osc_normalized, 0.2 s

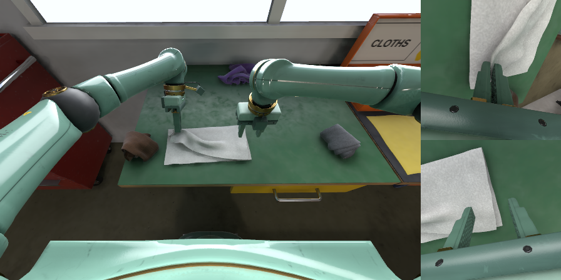R 464 -130 864, 1 1 -100, 3 -100 -1, 50. L 507 119 833, -55 1 -84, -84 1 55, 4. Base. Head 0 57. Camera 170 0 1279, 54 0 -84, 0 -100 0

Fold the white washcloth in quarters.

[0.000, 0.000, 0.000, 0.000, 0.000, 0.000, 0.10, 0.032, -0.003, -0.009, -0.002, -0.021, -0.001, 0.97, 0.000, 0.000, 0.000, 0.000, 0.000]
